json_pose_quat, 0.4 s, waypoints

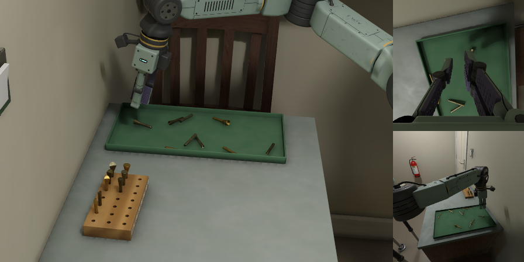R 842 -120 96, 23 -5 -97, -21 -98 0, 20. Base. Camera 635 1270 790, 4 -87 -49, -100 -7 4
{"arm": {"position": [0.842, -0.120, 0.096], "rotation": [0.012, 0.988, -0.106, 0.116], "gripper": 0.020}, "base": [0.000, 0.000, 0.000]}

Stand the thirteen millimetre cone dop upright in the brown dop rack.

{"arm": {"position": [0.847, -0.151, 0.062], "rotation": [-0.001, 0.981, -0.195, 0.005]}}
